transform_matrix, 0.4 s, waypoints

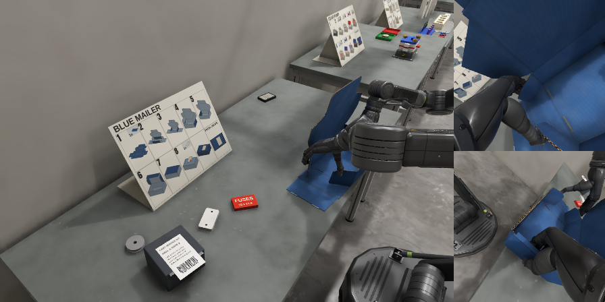R 384 -118 813, 0 -15 -99, -4 99 -15, 4, tips 14 35 124, 22 56 125, 4 52 118, -11 49 116, -28 63 110. L 449 159 847, -4 1 -100, -99 12 4, 96, tips 14 18 120, 21 -112 120, 4 -102 126, -12 -102 122, -28 -101 104. Base. Camera 198 1049 1550, 48 -64 -60, -79 -61 1
right matrix: -0.999 -0.040 0.002 0.384 -0.040 0.988 -0.149 -0.118 0.004 -0.149 -0.989 0.813; gripper: 0.004; thumb: 0.014 0.035 0.124; index: 0.022 0.056 0.125; middle: 0.004 0.052 0.118; ring: -0.011 0.049 0.116; little: -0.028 0.063 0.110
left matrix: -0.121 -0.992 -0.043 0.449 -0.993 0.120 0.009 0.159 -0.003 0.043 -0.999 0.847; gripper: 0.096; thumb: 0.014 0.018 0.120; index: 0.021 -0.112 0.120; middle: 0.004 -0.102 0.126; ring: -0.012 -0.102 0.122; little: -0.028 -0.101 0.104
base: 0.000 0.000 0.000

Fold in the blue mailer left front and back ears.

right matrix: -0.999 -0.034 0.005 0.383 -0.034 0.989 -0.147 -0.119 0.000 -0.147 -0.989 0.815; gripper: 0.000; thumb: 0.016 0.062 0.112; index: 0.021 0.053 0.124; middle: 0.005 0.043 0.112; ring: -0.010 0.035 0.106; little: -0.027 0.063 0.110
left matrix: -0.121 -0.992 -0.042 0.449 -0.993 0.121 0.009 0.159 -0.004 0.042 -0.999 0.847; thumb: 0.015 0.017 0.120; index: 0.020 -0.112 0.120; middle: 0.004 -0.101 0.126
